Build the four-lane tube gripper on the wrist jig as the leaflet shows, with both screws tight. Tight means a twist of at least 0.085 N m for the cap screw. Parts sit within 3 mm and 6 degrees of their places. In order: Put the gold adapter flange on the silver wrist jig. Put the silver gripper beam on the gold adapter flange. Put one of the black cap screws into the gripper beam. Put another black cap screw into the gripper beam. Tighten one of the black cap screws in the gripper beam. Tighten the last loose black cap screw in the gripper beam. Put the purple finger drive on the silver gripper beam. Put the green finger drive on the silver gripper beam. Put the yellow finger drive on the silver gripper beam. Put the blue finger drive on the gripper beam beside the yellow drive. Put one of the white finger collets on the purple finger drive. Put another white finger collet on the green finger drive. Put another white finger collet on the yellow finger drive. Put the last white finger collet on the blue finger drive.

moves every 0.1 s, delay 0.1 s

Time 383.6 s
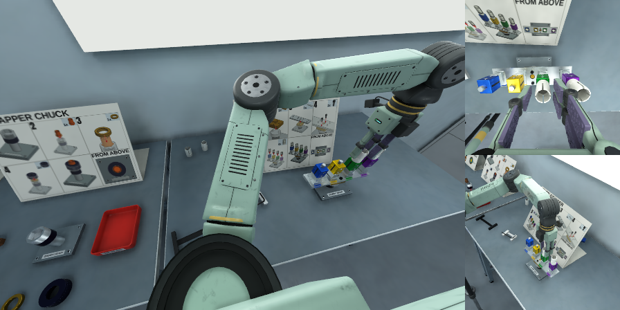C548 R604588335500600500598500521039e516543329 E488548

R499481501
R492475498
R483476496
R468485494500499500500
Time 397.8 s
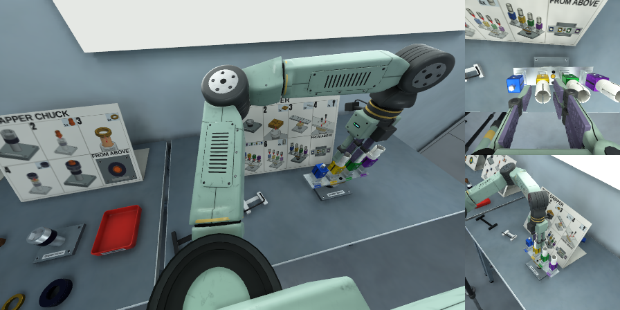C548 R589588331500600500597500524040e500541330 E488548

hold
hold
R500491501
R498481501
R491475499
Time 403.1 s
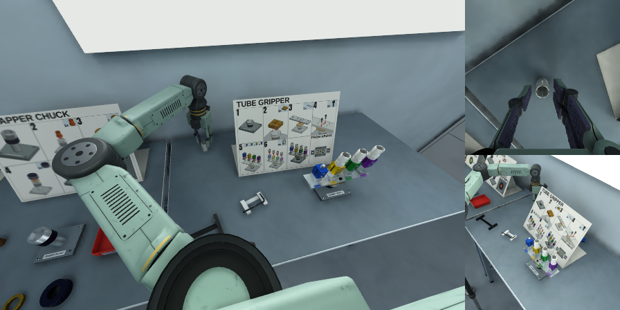C548 R468622381500600500596500471040e428566301 E488548

R500508500
R500505500
R500503500
hold
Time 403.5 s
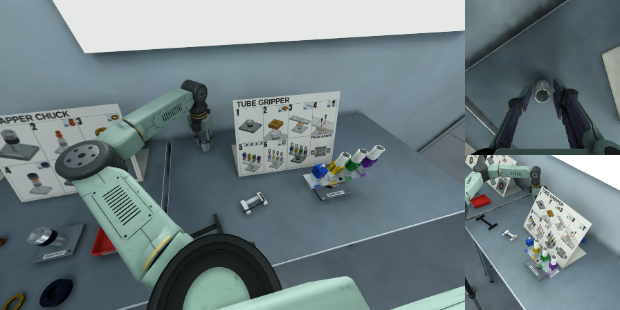C548 R468625381500600500596500471040e428568301 E488548

hold
hold
R500500500500500500460
hold
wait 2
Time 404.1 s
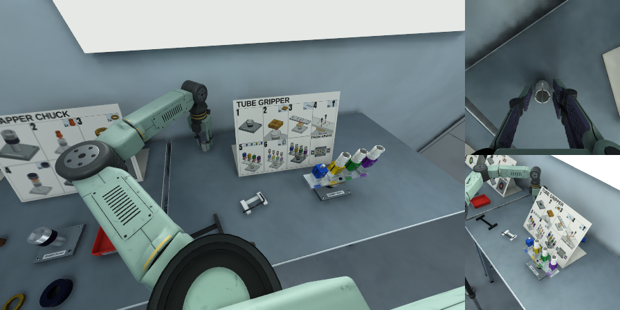C548 R468625381500600500596500471034e428568301 E488548

hold
hold
hold
hold
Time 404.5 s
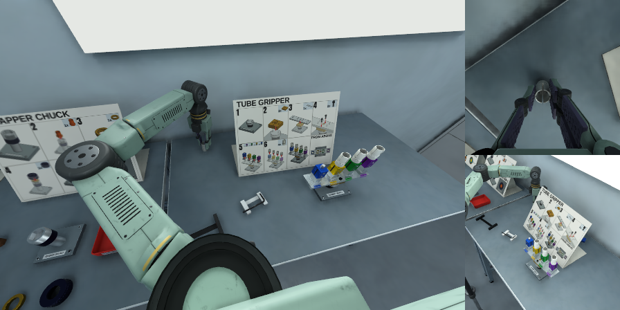C548 R468625381500600500596500471025e428568301 E488548

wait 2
R499490500
R499480498500500501500
R498470491500499501500
R497466483500497501500
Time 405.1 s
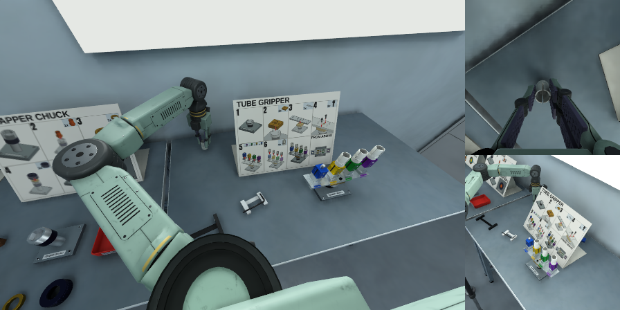C548 R468621381500600500596500471025e428566300 E488548

R498468474500496500500
R501472466499496500500
R504478460499495500500
R506483458499494499500
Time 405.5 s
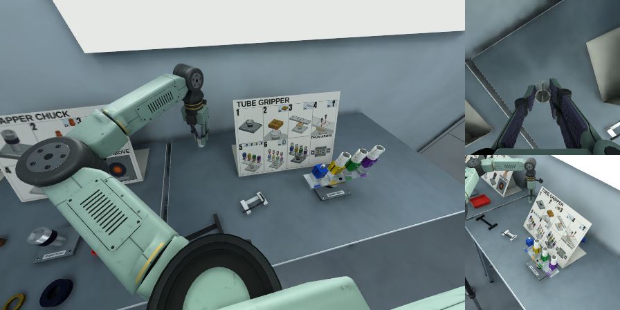C548 R468607369499600501597501476025e423557290 E488548

R509485457499494499500
R512486457499495500500
R518487459499495500500
R522488462499494499500e497493486
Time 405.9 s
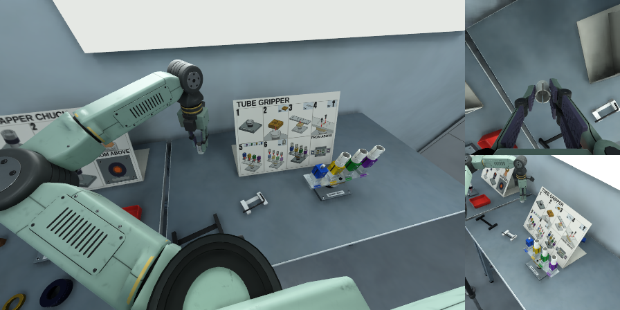C548 R472601353499600501599501483025e419554281 E488548

R526489465499495499500
R529490466499495500500
R531489468499495500500
R532489471499495499500
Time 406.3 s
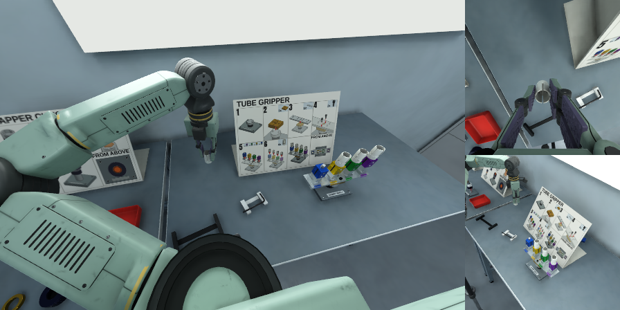C548 R483596338499600501600501491025e419549275 E488548

R533490475499495499500
R535490479499496499500
R538490484499496499500e515485519
R542490487499496499500e518495532
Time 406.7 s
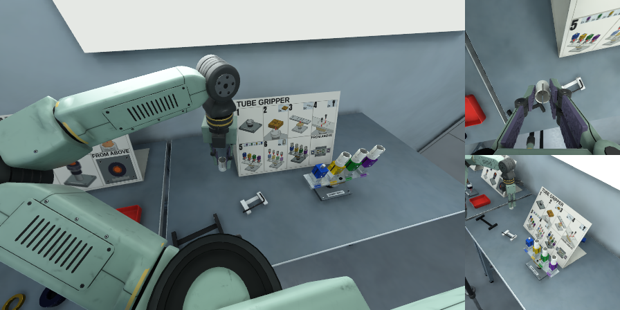C548 R498591326499600500600501499025e424540279 E488548

R545491491500497500500e522497538
R546491494500497500500e527499543
R548491496500496499500e532496543
R547492498500496499500e534500542
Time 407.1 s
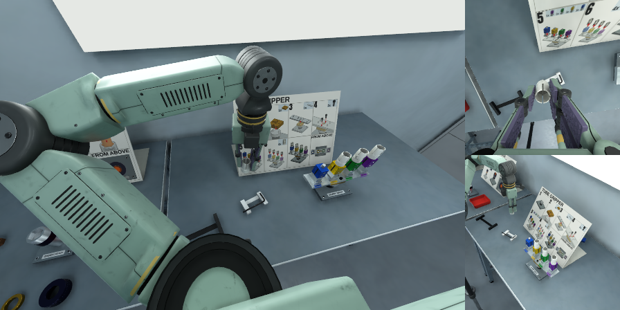C548 R517586323499600500600501504025e435538297 E488548

R546492499500496499500e537498539
R544492500500496499500e538502537
R544491500500496500500e540497530
R545491501500495500500e543499528
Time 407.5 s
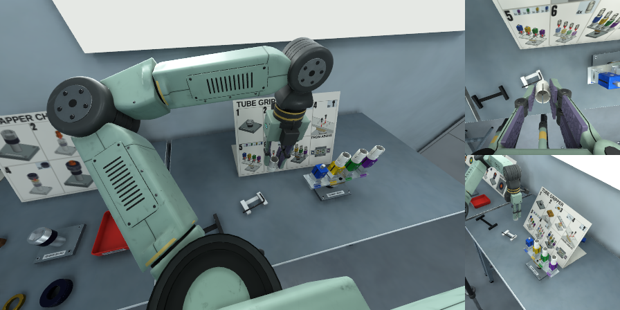C548 R534584323499600500600501509025e447539309 E488548

R545490502500495499500e543500526
R544491504500495499500
R544495505501495499500e542495517
R543499505501495500500e543506519
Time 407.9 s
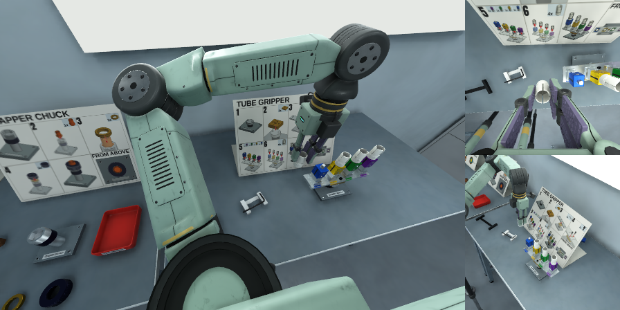C548 R554580324499600499599501517025e466537320 E488548

R538505505501496499500
R531508505500496499500e529505509
R522507504
R515505503501498500500
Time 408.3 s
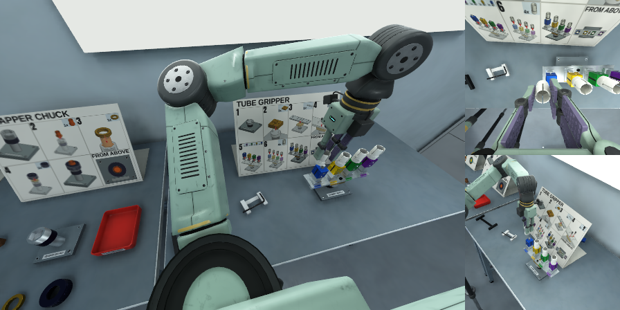C548 R570581326499600499597501523025e482538327 E488548

R507503502
R502501500
hold
hold
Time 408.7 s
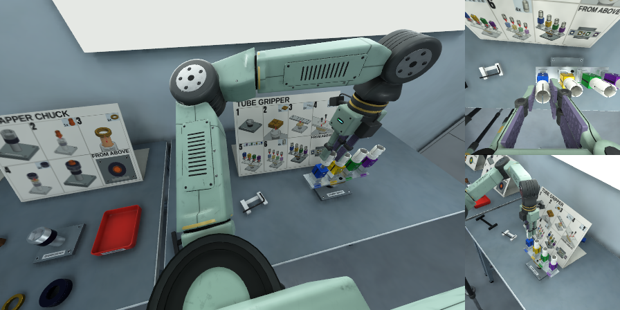C548 R574582327499600500597501525025e486538327 E488548

hold
R500502499
R500504499
R500505499
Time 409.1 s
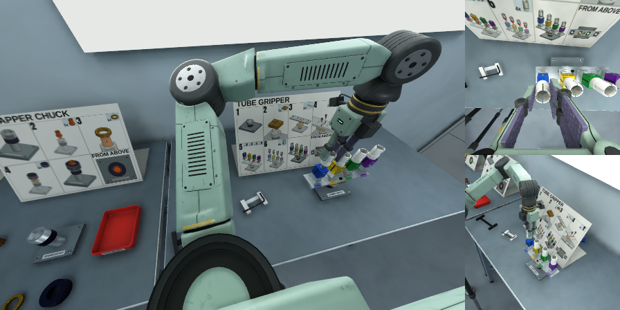C548 R574583327499600500597501525025e485538327 E488548

R499506500
R500506500
R500505500
R500504500
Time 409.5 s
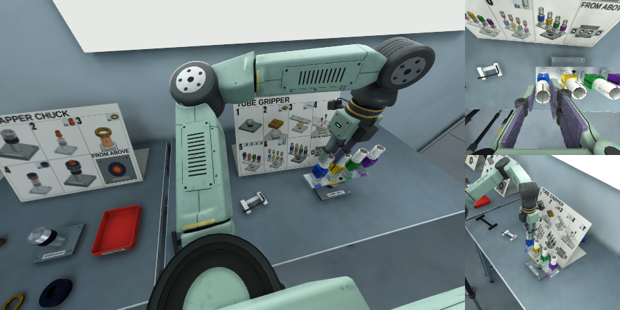C548 R574585327499600500597501525025e485539328 E488548

R500505500
R500506500499500500500
R500505499
R499505499
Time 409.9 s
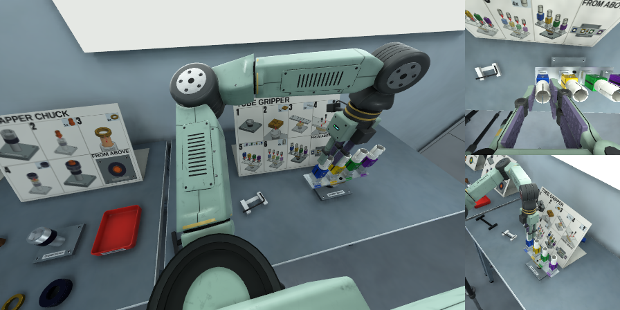C548 R574587327499600500597501525025e485540328 E488548

R499505499
R500505500
R500506500
R500500500500500500500
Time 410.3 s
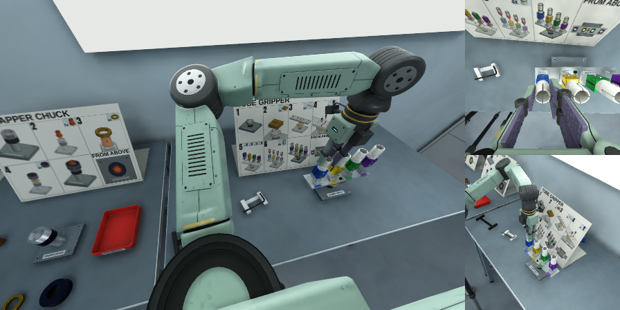C548 R574588327500600500597500525025e485541329 E488548

hold
hold
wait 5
R500500501500501500500
hold
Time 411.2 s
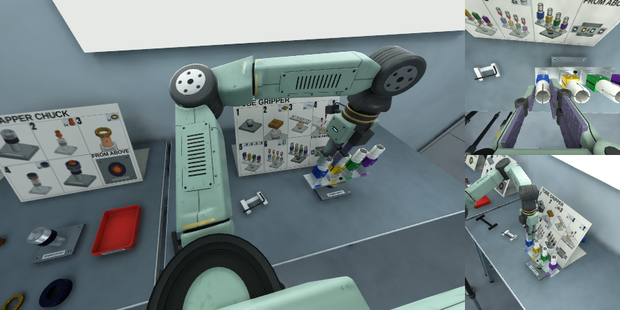C548 R574588327500600500597500525025e484540328 E488548

R500500501500501500500
R500500501500501500500
R499500501500501500500
R499500501
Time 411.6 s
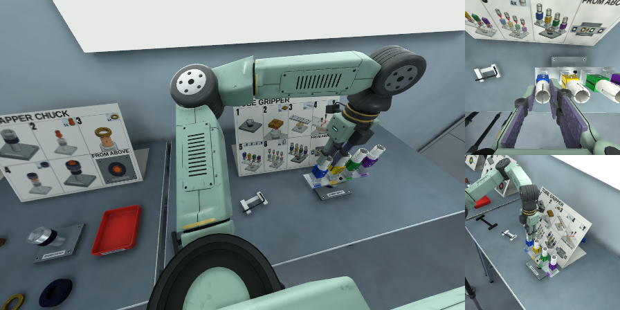C548 R574588327499600500597501523025e485540328 E488548

hold
hold
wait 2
R500500500500500500517
hold
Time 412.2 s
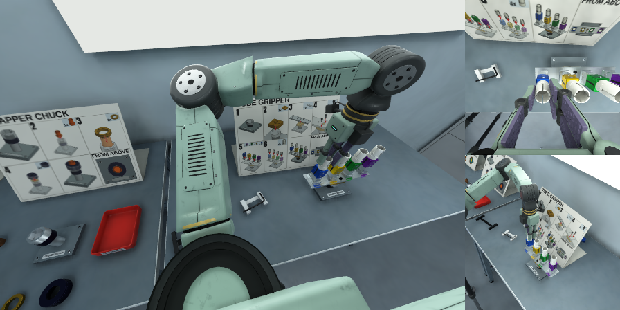C548 R574588327499600500597501523025e485541328 E488548

hold
hold
hold
hold
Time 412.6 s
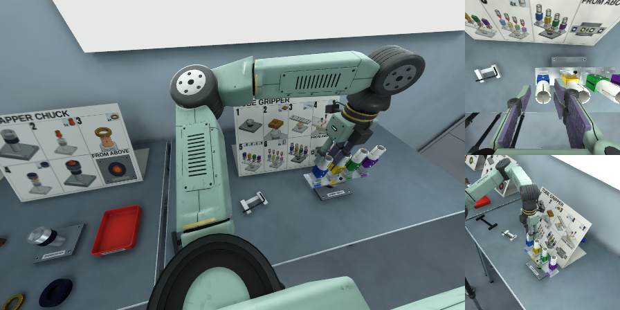C548 R574588327499600500597501523042e485541328 E488548

hold
R500499500
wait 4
R500495501
R500489501
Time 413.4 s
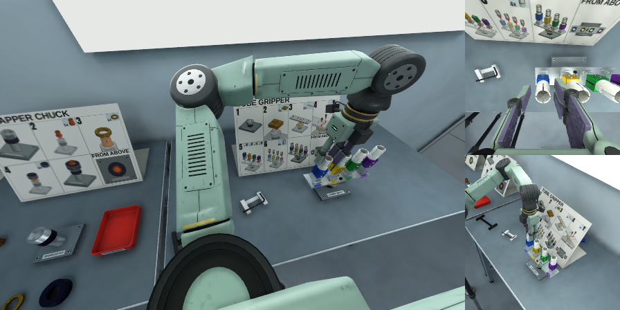C548 R574587327499600499597501523042e485541328 E488548

R500482500
R500478499
R500477499
R500479500
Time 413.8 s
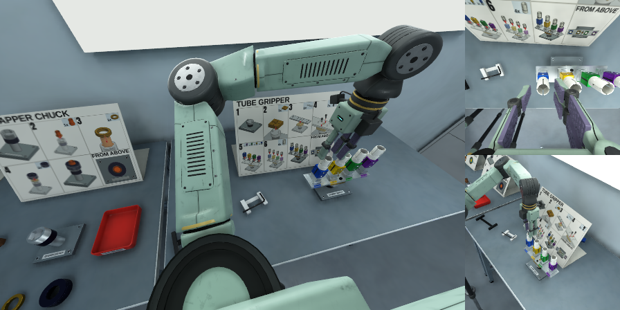C548 R574579327499600499597501522042e485537327 E488548

R501487500
hold
R500500500
hold
R498500500500500500540
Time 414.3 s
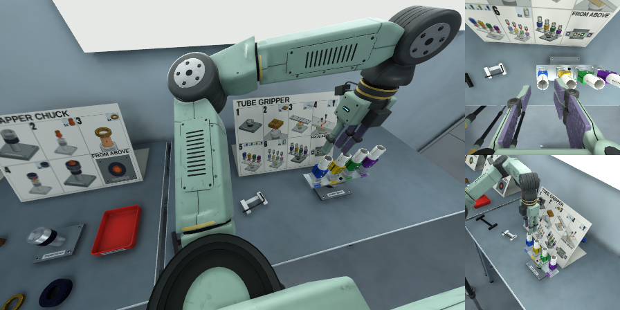C548 R574575327499600499597501523042e486535326 E488548

R492499499500500500540
R484497497500500500540
R473496495501500500540
R466496494501500500540e467505494
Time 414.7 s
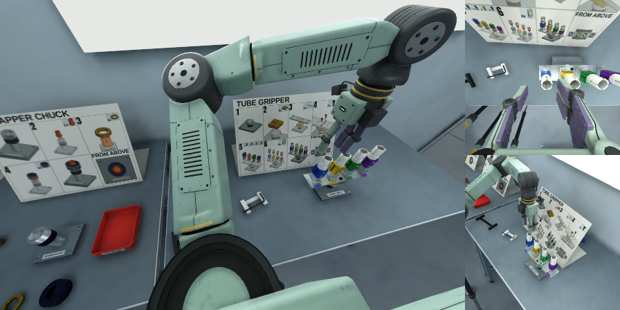C548 R570574327499600500597501523057e483535325 E488548

R462498494500500500540
R462500494499500500540
R462500494499500500536
R462500493
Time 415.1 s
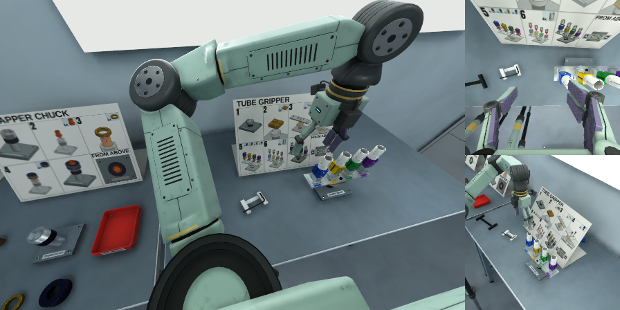C548 R555573324500600501597500523093e468537321 E488548

R461501493
R461502494e468513487
R461503494
R462504494e466507478
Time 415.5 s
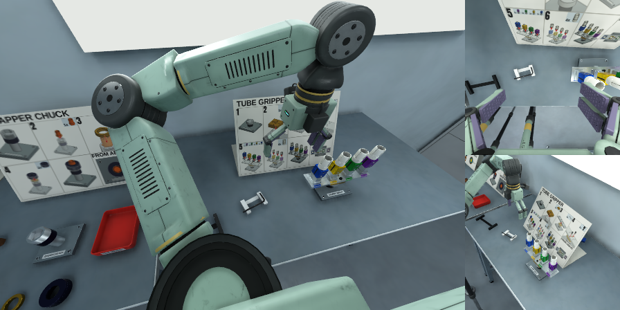C548 R539574321501600501597499523120e453541315 E488548

R461504494e465500470
R462505494500500501500
R466506494e471504471
R472506496e476499471
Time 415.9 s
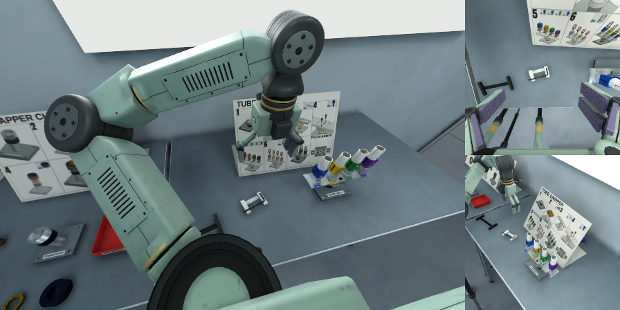C548 R521576317501600501597499522120e435545301 E488548

R479504497
R486503498
R493502499
hold
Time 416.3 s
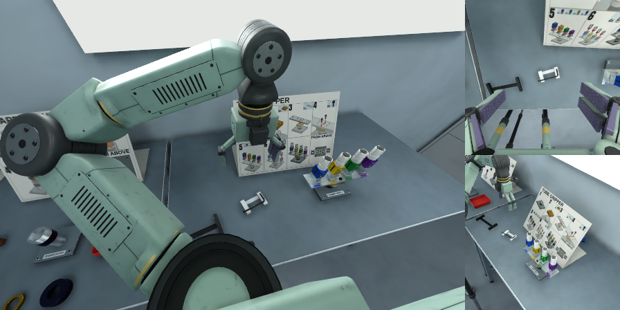C548 R513578316500600501597500522120e430546295 E488548

hold
hold
hold
hold
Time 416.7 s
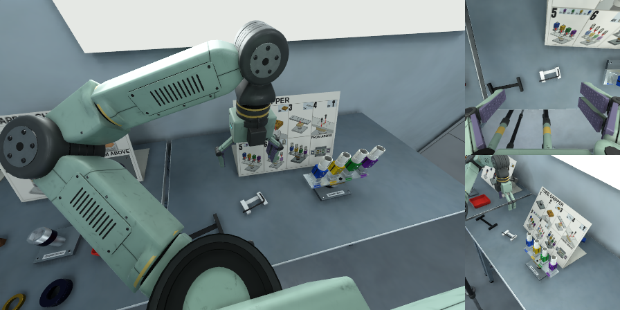C548 R512578316500600500597500522120e429546295 E488548

hold
hold
hold
hold
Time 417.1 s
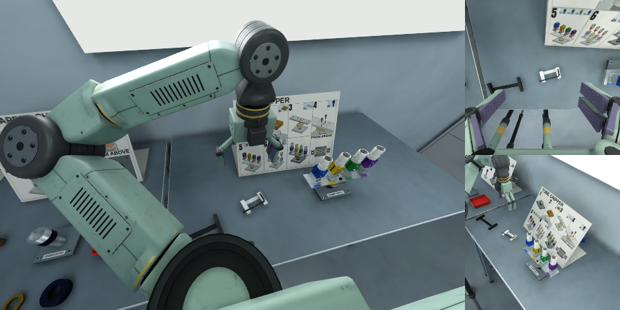C548 R512578316500600500597500522120e429546295 E488548

done
